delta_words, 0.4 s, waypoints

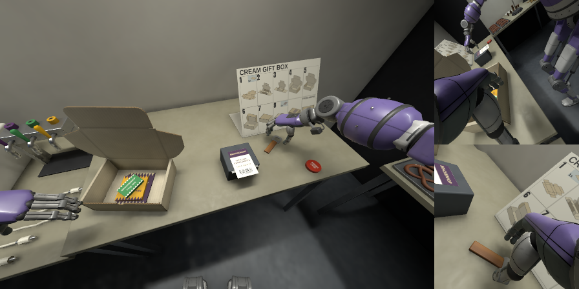R 263 466 434, -3 100 2, -76 -4 65, 63, tips 15 8 125, 21 86 125, 4 86 125, -12 86 121. L -418 387 79, 0 100 0, -97 0 -26, 96, tips 15 22 117, 21 -116 118, 4 -117 119, -12 -118 116. Base. Head 0 50. Camera 520, 0 77 64, 100 0 0

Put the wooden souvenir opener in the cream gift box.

R down 3 away 1 tipaway 0 close 4t500502500i500497500m500497500r500497500 L near 1t500500500i500500500 B500500500 E501500
